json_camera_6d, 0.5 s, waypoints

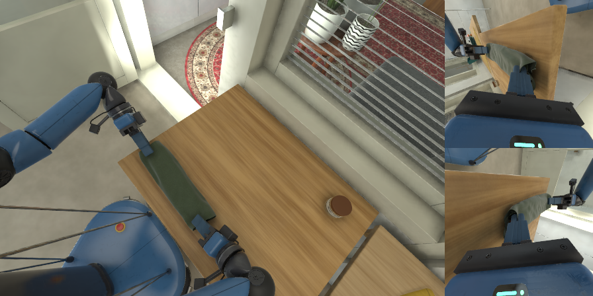R -65 203 615, -60 -36 71, -47 -57 -68, 2. L -230 8 693, 49 83 25, -17 -19 97, 2. Base. Camera 679, 9 -43 -90
{"right": {"position": [-0.065, 0.203, 0.615], "rotation": [-0.652, 0.739, -0.171, -0.466, -0.568, -0.678], "gripper": 0.002}, "left": {"position": [-0.230, 0.008, 0.693], "rotation": [-0.853, 0.519, -0.054, -0.175, -0.187, 0.967], "gripper": 0.002}, "base": [0.000, 0.000, 0.000]}

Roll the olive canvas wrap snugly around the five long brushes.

{"right": {"position": [-0.062, 0.200, 0.611], "rotation": [-0.672, 0.711, -0.205, -0.431, -0.601, -0.673], "gripper": 0.002}, "left": {"position": [-0.229, 0.004, 0.688], "rotation": [-0.845, 0.525, -0.099, -0.215, -0.164, 0.963], "gripper": 0.001}, "base": [0.000, 0.000, 0.000]}
